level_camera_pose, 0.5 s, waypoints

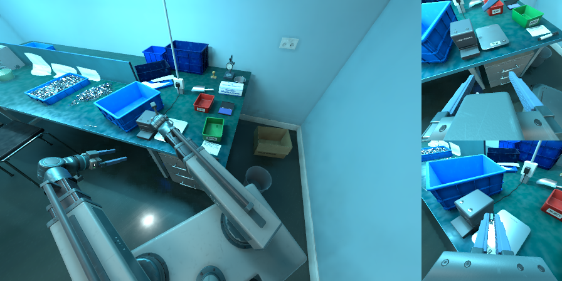R -316 583 645, -36 54 76, 92 5 40, 11. L -472 608 389, 40 64 66, 85 0 -52, 80. Camera 763, 0 78 62, 100 0 0
R421646411464554576592505540011 L382652347540564566585500448080

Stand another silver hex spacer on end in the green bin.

R433649418473559576591542500008
